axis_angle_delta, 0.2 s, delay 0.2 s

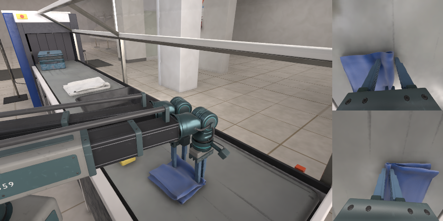R 384 -658 21, 1 -1 -100, -73 69 -2, 11. L 462 -578 21, -1 0 -100, 73 -69 0, 42. Camera -138 -611 529, 90 13 -42, 13 -99 -1

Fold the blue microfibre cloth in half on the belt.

right position: -0.3 0.2 1.4; rotation: 0.67 0.74 -0.01 0.9; gripper: 0.7
left position: 0.1 0.0 1.3; rotation: -0.40 -0.91 -0.09 0.5; gripper: 4.2
